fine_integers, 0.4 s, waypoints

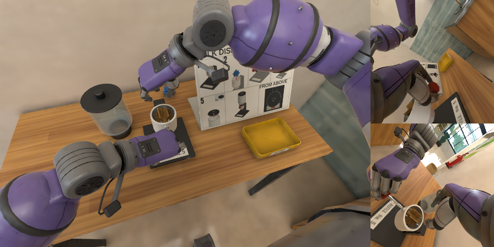R 437 -79 1057, 32 -3 -95, 8 100 0, 22, tips 15 21 124, 15 73 126, 6 43 74, -10 40 66. L 319 -69 967, 35 -33 -88, 8 94 -33, 14, tips 15 -27 124, 15 -67 125, 6 -45 63, -10 -43 55. Base. Head -22 55. Camera 120 -27 1374, 54 -21 -82, -37 -93 0
43740,-7913,105745,1173,28093,-220,2242,1529,2076,12447,1513,7310,12572,597,4325,7438,-997,4019,6575,31874,-6908,96727,222,27334,-4799,1435,1487,-2662,12364,1475,-6687,12506,632,-4507,6279,-989,-4288,5548,0,0,0,-3796,9534

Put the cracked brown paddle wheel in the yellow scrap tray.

43662,-8100,98990,1163,28086,-224,2237,1542,2050,12449,1555,7250,12566,591,4331,7465,-996,4019,6586,31866,-6928,96730,215,27338,-4801,4,1888,-5920,11024,2091,-3139,10894,632,-4512,6277,-986,-4251,5580,-6,-10,0,-3792,9528
